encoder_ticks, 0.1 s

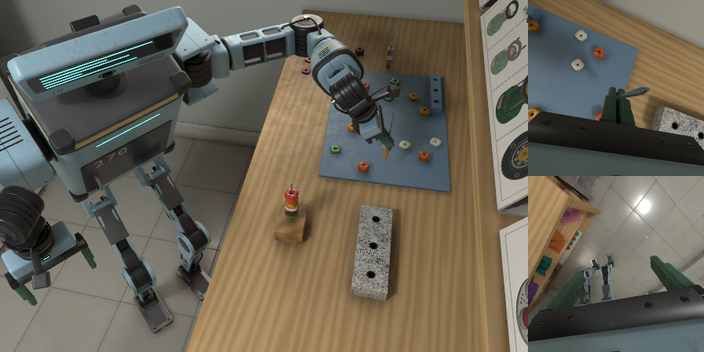R joints 4 133 39 112 128 -81 43, 431 -291 243, 0 0 -100, 0 -100 0, 110. L joints 112 78 -76 107 -123 89 75, 528 538 136, 38 43 -82, 75 -67 0, 3. Torso joints 381. Base. Camera 1048 -246 1055, -53 38 -76, 62 78 -4
2091,3559,2494,3328,3499,1123,2541,110,3321,2933,1182,3266,644,3058,2906,3,381,0,0,2048

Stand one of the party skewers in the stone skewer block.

2093,3558,2495,3327,3500,1121,2540,110,3344,2860,1162,3262,641,3072,2923,0,380,0,0,2048
